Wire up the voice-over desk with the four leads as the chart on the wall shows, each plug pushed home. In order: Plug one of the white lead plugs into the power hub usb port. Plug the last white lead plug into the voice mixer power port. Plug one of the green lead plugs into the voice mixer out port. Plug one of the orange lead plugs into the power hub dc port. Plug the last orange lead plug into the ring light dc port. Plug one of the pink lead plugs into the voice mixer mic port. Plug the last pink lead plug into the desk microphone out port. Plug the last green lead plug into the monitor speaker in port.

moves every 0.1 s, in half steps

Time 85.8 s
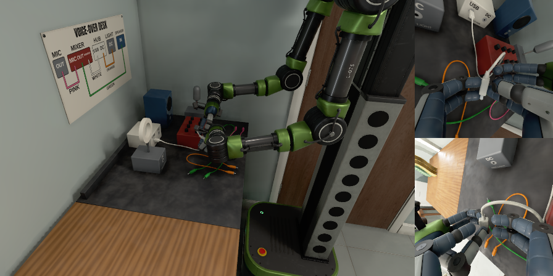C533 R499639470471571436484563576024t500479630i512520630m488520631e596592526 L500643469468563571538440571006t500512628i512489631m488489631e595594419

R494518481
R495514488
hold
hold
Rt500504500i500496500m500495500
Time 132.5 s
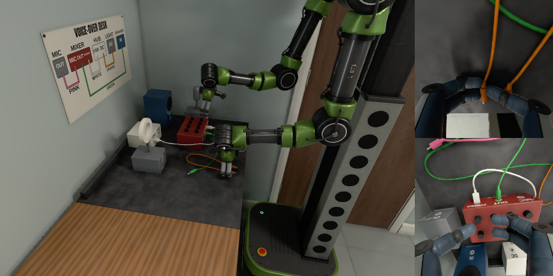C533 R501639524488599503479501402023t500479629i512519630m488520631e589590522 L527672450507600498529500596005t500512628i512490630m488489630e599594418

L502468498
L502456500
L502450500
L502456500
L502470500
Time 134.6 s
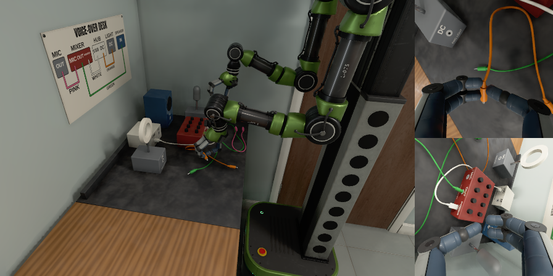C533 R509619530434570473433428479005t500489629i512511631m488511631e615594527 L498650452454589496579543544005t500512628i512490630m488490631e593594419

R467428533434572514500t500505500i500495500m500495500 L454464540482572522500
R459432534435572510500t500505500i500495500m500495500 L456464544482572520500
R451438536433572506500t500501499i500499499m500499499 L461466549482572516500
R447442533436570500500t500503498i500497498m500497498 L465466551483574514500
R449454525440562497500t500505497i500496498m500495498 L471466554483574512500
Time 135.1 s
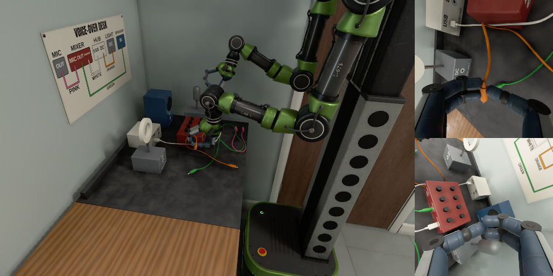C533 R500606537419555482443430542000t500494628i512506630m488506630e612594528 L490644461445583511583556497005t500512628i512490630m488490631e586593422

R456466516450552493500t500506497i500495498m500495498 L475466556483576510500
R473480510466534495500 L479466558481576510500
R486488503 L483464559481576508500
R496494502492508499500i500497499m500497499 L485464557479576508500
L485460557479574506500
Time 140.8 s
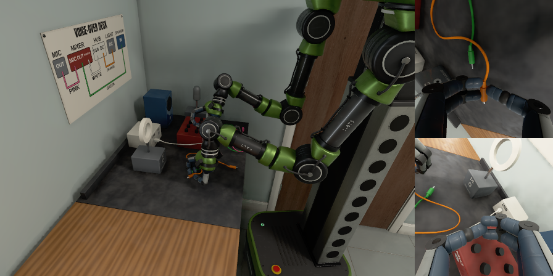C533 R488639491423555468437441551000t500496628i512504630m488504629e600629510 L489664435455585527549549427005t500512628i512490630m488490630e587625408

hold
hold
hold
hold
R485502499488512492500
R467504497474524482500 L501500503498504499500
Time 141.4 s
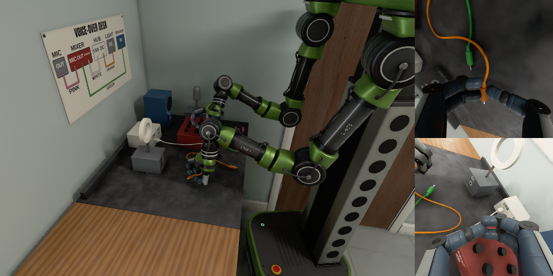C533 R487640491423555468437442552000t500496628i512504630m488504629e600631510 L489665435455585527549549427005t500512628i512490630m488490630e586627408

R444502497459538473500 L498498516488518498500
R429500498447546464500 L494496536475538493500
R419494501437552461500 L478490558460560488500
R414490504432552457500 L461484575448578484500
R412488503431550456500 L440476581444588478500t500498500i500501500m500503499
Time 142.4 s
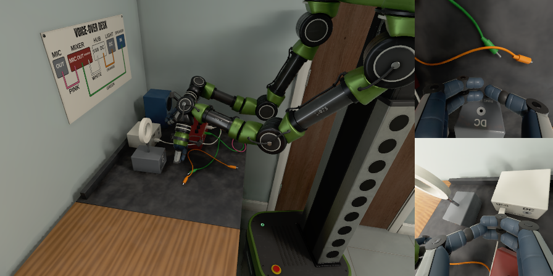C533 R457638492436566461479535591000t500496628i512504630m488504629e572625515 L473661454490599504480502402000t500509628i512492629m488493630e559609428

R418482480428536445500 L483520505t500497502i500503501m500503501
R420484470429534443500 Li500503501m500503501
R422488458432530440500 Lt500499500i500501500m500501500
R424494444433528438500 Lt500497498i500503499m500503499
R429500424438526436500 Lt500495497i500504498m500505498
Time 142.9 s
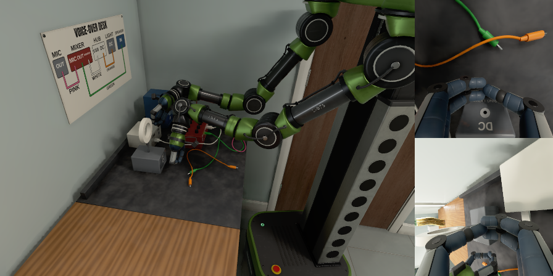C533 R441635486451564441519574565000t500496628i512504630m488504629e557617517 L471663455491600502476500403000t500507629i512495630m488495630e557606430

R436508410442522435500 Lt500494497
R451512404452518438500 Lt500495497i500504498m500504498
R466516410461514448500
R481512434477510464500 Lt500497498i500503499m500503498
R492506461
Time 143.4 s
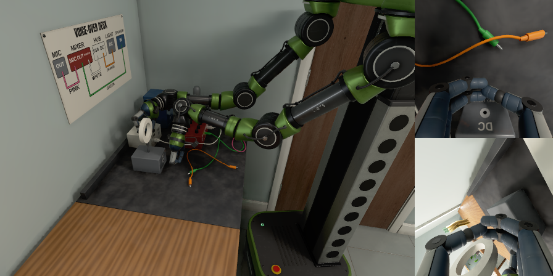C533 R431638469467558426555576535000t500496628i512504630m488504629e545609513 L471663455491600502476500403000t500504628i512497629m488497630e557606430

hold
hold
R503498497500500500500
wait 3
L503498497
R505498498
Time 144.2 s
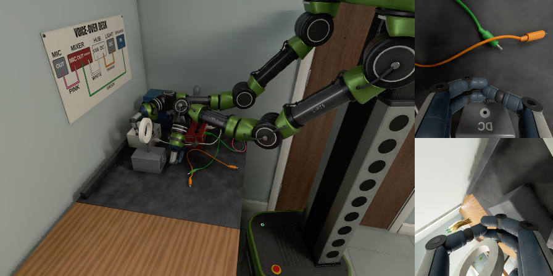C533 R430638467468558425558575533000t500496628i512504630m488504629e545609512 L471663455491600502476500403000t500505628i512497630m488497630e557606430

hold
hold
hold
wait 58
R492482497512496513500 L502482494
R484468497524494528500t500501499i500499499m500499499 L498464482501494503500t500499499i500501499m500501499
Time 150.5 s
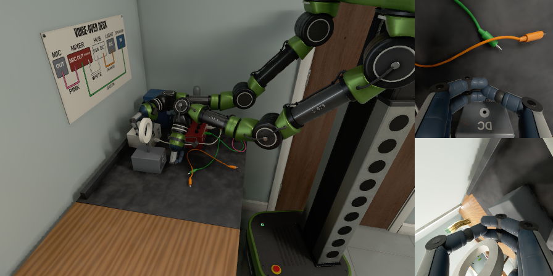C533 R430637467467559426555575536000t500496628i512504630m488504629e545609512 L471662455491600502476500403000t500505628i512497630m488497630e557607430

R472448494539490546500t500495501i500504501m500504501 L488452443506480508500t500505500i500495500m500495500
R468438493550486558500t500494502i500505501m500505501 L478450399511462512500t500505501i500495501m500494501
R467428492555484566500t500490502i500509501m500509501 L470454362516450514500t500510501i500489501m500489501
R468426489558482569500t500495501i500504500m500505500 L463456347520444516500t500505501i500495501m500495501
R471428486560480570500t500493500i500507500m500507500 L460460342524442517500t500508501i500491500m500491500
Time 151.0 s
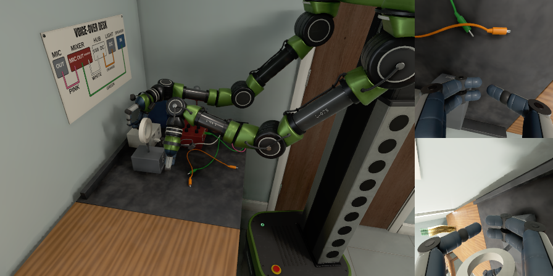C533 R423626467449565444521573565006t500487630i512511630m488511630e543607510 L465654434482598507502508400008t500513629i512488631m488488631e557609421

R474430482560480570500t500497500i500504500m500504500 L458462341526442518500t500504500i500496500m500496500
R480432478558478571500t500494500i500506500m500506500 L457464340524442521500t500507500i500493500m500492500
R485432476556478571500t500496500 L457464340524442523500m500495500
R492436469556476571500t500495500i500505500m500505500 L459462339521442524500
R498438463556474569500 L464462343520444526500i500498500
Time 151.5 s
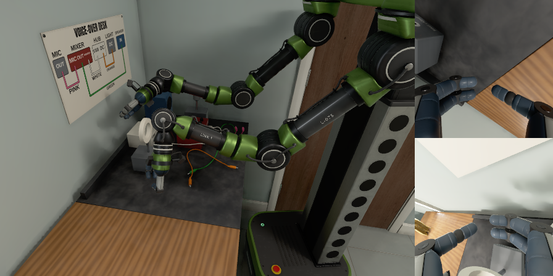C533 R419613463427555459482542589021t500480629i512518630m488518630e541606506 L456647404464592513537527411023t500521629i512481631m488481631e554610406

R504444459556472569500 L470462358517450525500
R510446453555470568500 L477466379513458524500
R516452448553468567500 L484476418507472515500
R522458444553466567500
R529464440553464565500
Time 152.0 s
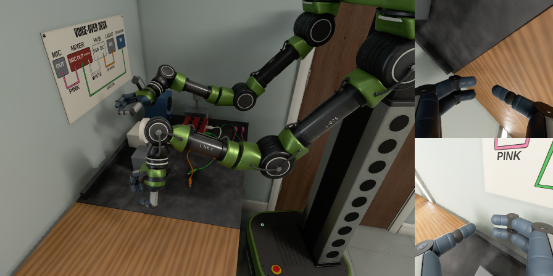C533 R420603453415534460455492589023t500479630i512520631m488520630e542607502 L451642385451587510552538424024t500521629i512480631m488480631e553609397

R535470438553462565500
R540478434552460563500
R547486432550458562500
R552494429549456560500
R557500429549454560500
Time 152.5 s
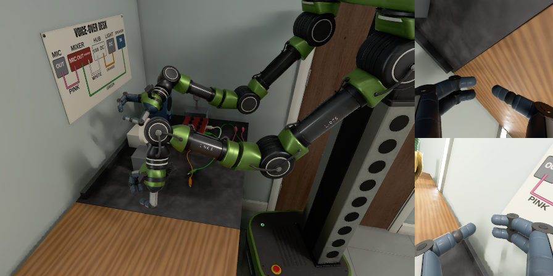C533 R428599440418515445447444564023t500479630i512520631m488520630e545608498 L451642385451587510552538424024t500521629i512480631m488480631e553609397

R561506428550454558500
R567514430550452556500
R572522434548450555500
R570528440546450550500
R553522457534462535500
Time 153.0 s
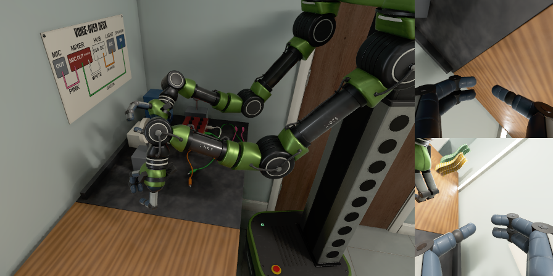C533 R441603426435509425460411524023t500479630i512520631m488520630e549610494 L451642385451587510552538424024t500521629i512480631m488480631e553609397

R532512475
hold
hold
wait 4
R503498503 L503498503
hold
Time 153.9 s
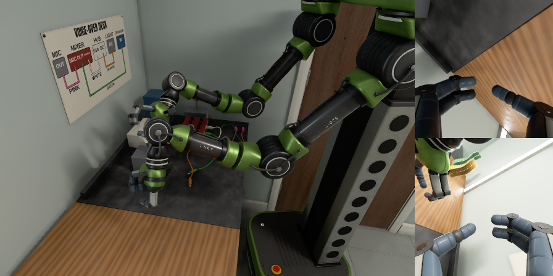C533 R443604424439511421463408516023t500479630i512520631m488520630e549611493 L451642385451587510552538424024t500521629i512480631m488480631e553609397

R503498503499500502500
hold
hold
hold
R524514485514484514500
R547532468528466529500
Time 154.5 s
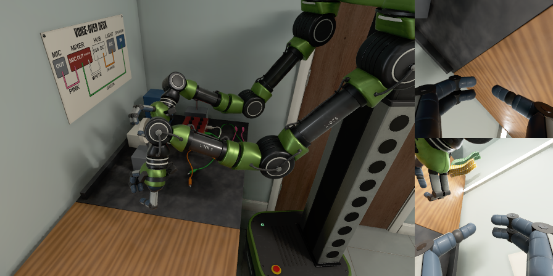C533 R444604424440510420465407514023t500479630i512520631m488520630e550611493 L451642385451587510552538424024t500521629i512480631m488480631e553609397

R568548456539452539500
R577556457544446543500
R581558463546444544500
R583562468547442542500
R581568475547440540500
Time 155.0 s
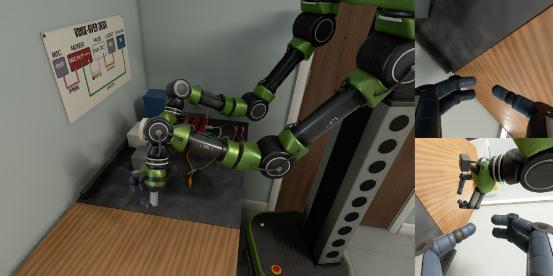C533 R458615415466522409492403479023t500479630i512520631m488520630e553613491 L451642385451587510552538424024t500521629i512480631m488480631e553609397

R581572482548438538500
R577574491548438538500
R575574497548436538500
R572574506549436536500
R567574515549436534500
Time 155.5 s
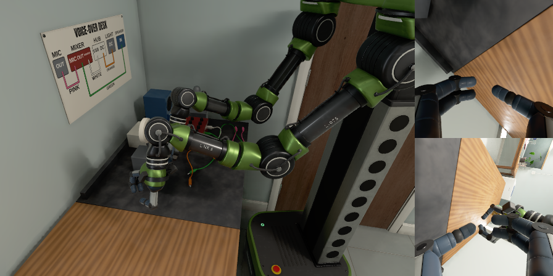C533 R473630413495547412531417454023t500479630i512520631m488520630e557615488 L451642385451587510552538424024t500521629i512480631m488480631e553609397

R562574524549436534500
R557572531549434534500
R551568537550434532500
R545566541550434532500
R537560545550432532500
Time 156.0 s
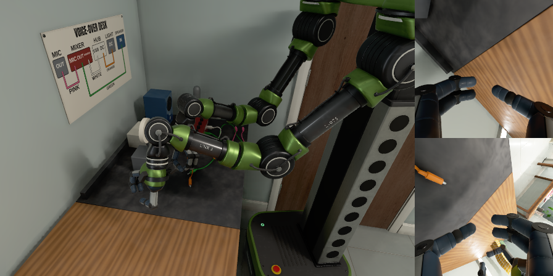C533 R484645419516575435568444452023t500479630i512520631m488520630e561617486 L451642385451587510552538424024t500521629i512480631m488480631e553609397

R530554549549432534500
R521548550551432537500
R514542550550432539500
R507534547549432541500
R500526542545432541500
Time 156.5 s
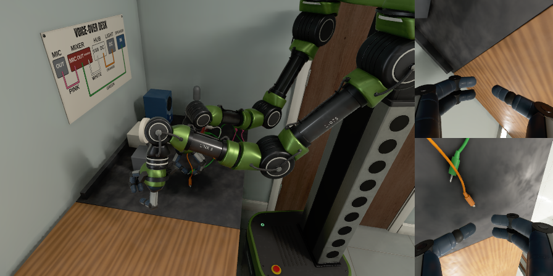C533 R488655428517595472594476476023t500479630i512520631m488520630e567619485 L451642385451587510552538424024t500521629i512480631m488480631e553609397

R496520535540438542500
R495512526532446537500
R497506516522464527500
R497500508512480515500
hold
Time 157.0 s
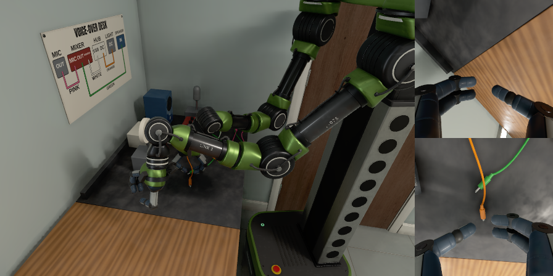C533 R487658434501600496600499506023t500479630i512520631m488520630e573622486 L451642385451587510552538424024t500521629i512480631m488480631e553609397

R501498503
hold
hold
R501522503
R501544503500502500500t500503498i500498499m500498499
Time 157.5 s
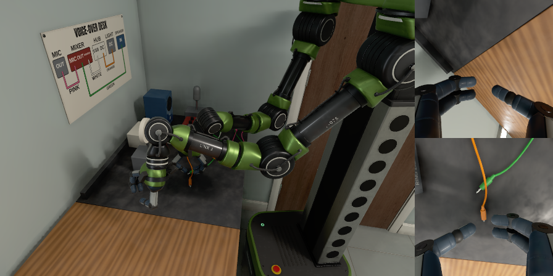C533 R487659434500600497600500507023t500479630i512520631m488520630e573622486 L451642385451587510552538424024t500521629i512480631m488480631e553609397

R499558504t500503500i500497500m500497500
R499558504t500502500i500499500m500499500
R499550502t500503499i500497499m500497499
R501542503t500501500i500499500m500499500
R501536503t500500501
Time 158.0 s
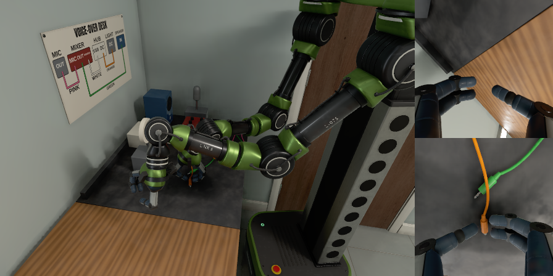C533 R487670434501600497600500506017t500483629i512517630m488517630e574623487 L451642385451587510552538424024t500521629i512480631m488480631e553609397

R501532503t500499501m500500501
hold
R502512501
hold
Rt500502501i500496500m500496500
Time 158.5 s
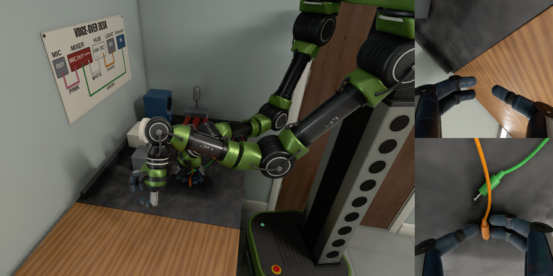C533 R486672434500600497600501506016t500483628i512517630m488517631e574623487 L451642385451587510552538424024t500521629i512480631m488480631e553609397

Rt500503502m500495500
Ri500496501m500495500
Rt500503502i500496501m500495500
Rt500503501i500495500m500495500
Rt500498501i500495500m500500499
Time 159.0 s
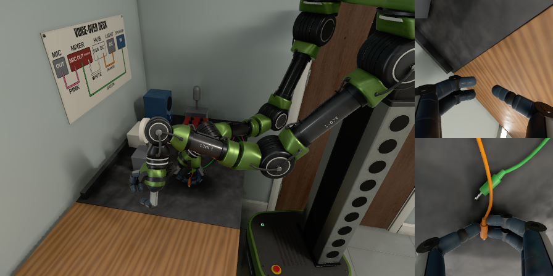C533 R486672434499600497600501507007t500487629i512511631m488511631e574623487 L451642385451587510552538424024t500521629i512480631m488480631e552609397

Rt500500501i500499499m500499499
Rt500503499i500498499m500496498
Rt500506498i500497498m500494498
Ri500496498
R505502504
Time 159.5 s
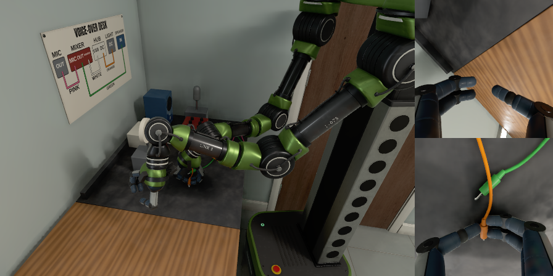C533 R486672434500600497600501507006t500487628i512510630m488511631e574623487 L451642385451587510552538424024t500521629i512480631m488480631e552609397

R505494504t500505498
R505482504
R503468503m500495497
R502456501
R502450501
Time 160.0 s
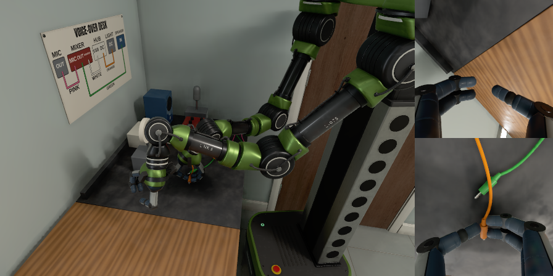C533 R487668434500600497600500506006t500487628i512510630m488511631e574623487 L451642385451587510552538424024t500521629i512480631m488480631e553609397

R502456501
R502470501
hold
hold
R502496501
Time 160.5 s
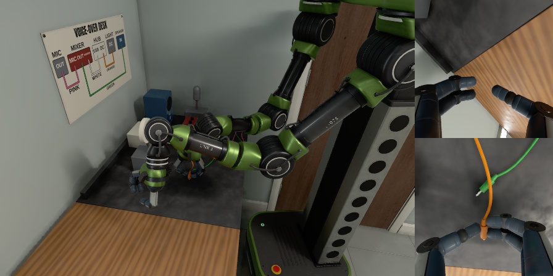C533 R487663434500600497600500506006t500487628i512510630m488511631e574623487 L451642385451587510552538424024t500521629i512480631m488480631e553609397

hold
hold
R492486523497518501500
R483474549495536502500
R471466583490558503500
R463464610489572500500
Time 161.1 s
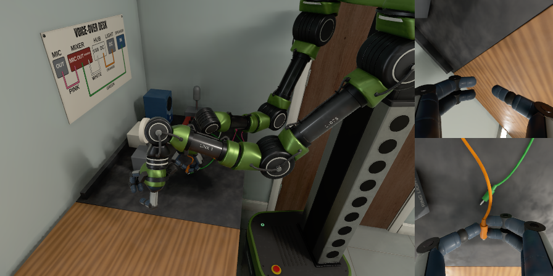C533 R484660442498600494599501487006t500487628i512510630m488511631e573623488 L451642385451587510552538424024t500521629i512480631m488480631e553609397

R460466626490582499500
R459468634489586496500
R455470635489588496500
R451468633489588496500
R441466630489590496500
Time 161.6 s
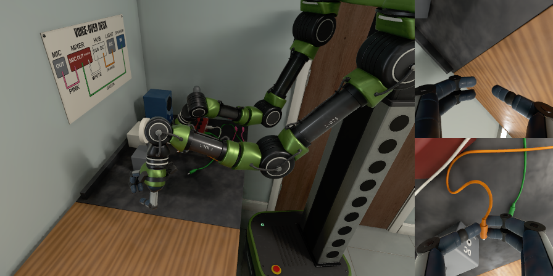C533 R475654467495599487576495435006t500487628i512510630m488511631e569622494 L451642385451587510552538424024t500521629i512480631m488480631e553609397

R434462627486592497500
R426464627485594499500
R420470625484594503500
R427492629483594500500
R440516629480590497500
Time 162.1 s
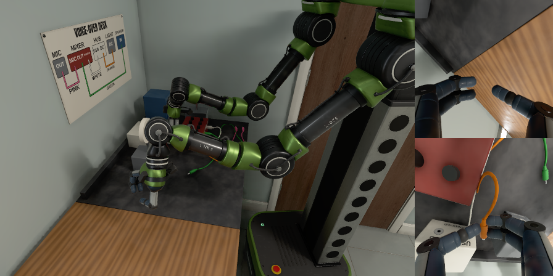C533 R461649491486597482524485404006t500487628i512510630m488511631e556617499 L451642385451587510552538424024t500521629i512480631m488480631e553609397

R466548621479578493500
R488570606480562491500 L502496501
R497574573486540491500
R498564542491522495500
R497540516 L502498501502498501500
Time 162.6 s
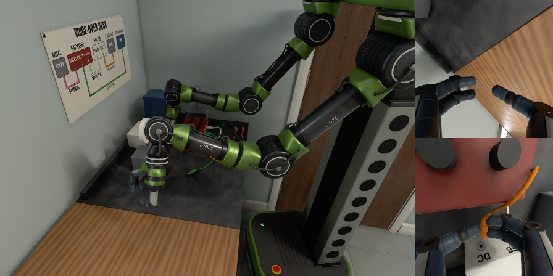C533 R458661508484596476490474404006t500487628i512510630m488510630e551614507 L451641385451587510552538424024t500521629i512480631m488480631e553609397

hold
hold
L503498499500500500500
R502500501
hold
hold
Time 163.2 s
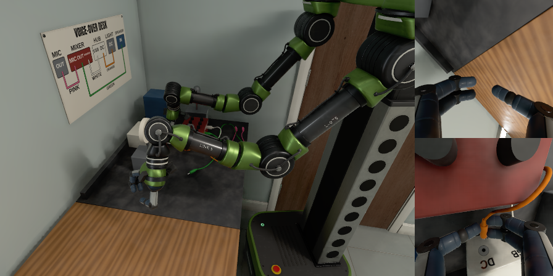C533 R457663508484596476489474404006t500487628i512510630m488510630e551614507 L451641385451586510553539424024t500521629i512480631m488480631e552609397

hold
hold
hold
hold
hold
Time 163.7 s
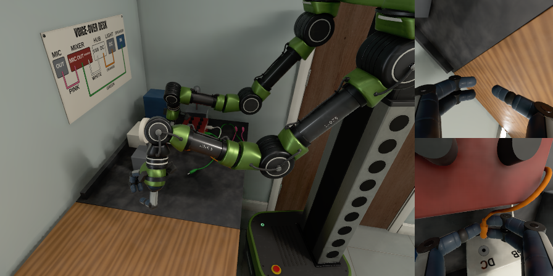C533 R457663508484596476489474404006t500488628i512510630m488510630e551614507 L451641385451586510553539424024t500521629i512480631m488480631e552609397

hold
hold
hold
hold
hold
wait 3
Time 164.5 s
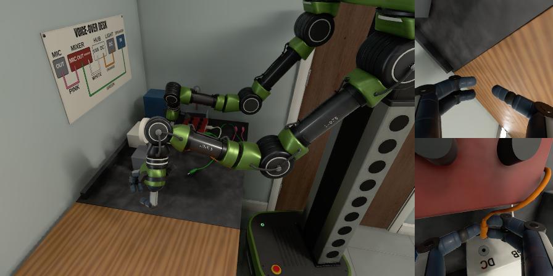C533 R457663508484596476489474404006t500488628i512510630m488510630e551614507 L451641385451586510553539424024t500521629i512480631m488480631e552609397

hold
hold
hold
hold
hold
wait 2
